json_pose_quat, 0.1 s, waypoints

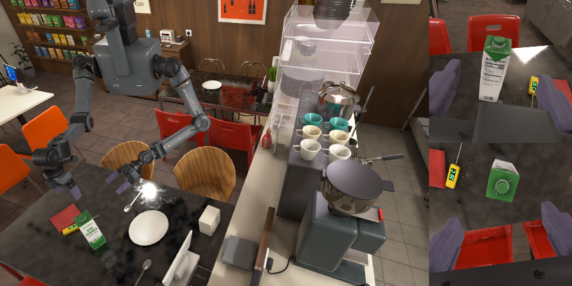R 660 -106 401, 0 0 -100, 25 97 0, 94. L 522 6 295, 76 -59 -26, -62 -79 0, 94. Base. Camera 1261 613 1212, -77 -10 -63, -10 99 -3
{"right": {"position": [0.660, -0.106, 0.401], "rotation": [0.002, 0.125, 0.992, -0.001], "gripper": 0.094}, "left": {"position": [0.522, 0.006, 0.295], "rotation": [0.197, 0.750, -0.259, 0.576], "gripper": 0.094}, "base": [0.000, 0.000, 0.000]}

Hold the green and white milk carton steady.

{"right": {"position": [0.660, -0.106, 0.368]}, "left": {"position": [0.522, 0.006, 0.263], "rotation": [0.196, 0.751, -0.256, 0.576]}, "base": [0.000, 0.001, 0.001]}
